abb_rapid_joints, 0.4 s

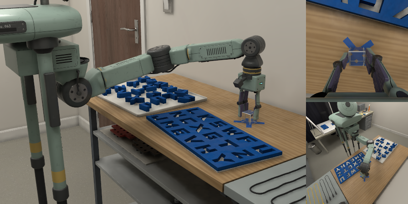R joints -1 101 84 62 83 100 111, 771 -330 36, 0 0 -100, -12 99 0, 45. Torso joints 541. Base. Camera -225 -1324 517, 49 82 -30, 86 -52 -2
MoveAbsJ [-0.5,101.3,84.2,62.0,82.6,100.4,110.6], vmax, fine, tool0;
g_MoveTo 45.2;
Set_torso [540.8];
Set_base [0.0,0.0,0.0];

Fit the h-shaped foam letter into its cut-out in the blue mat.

MoveAbsJ [-0.5,101.4,84.1,61.9,82.5,100.6,110.6], vmax, fine, tool0;
g_MoveTo 54.4;
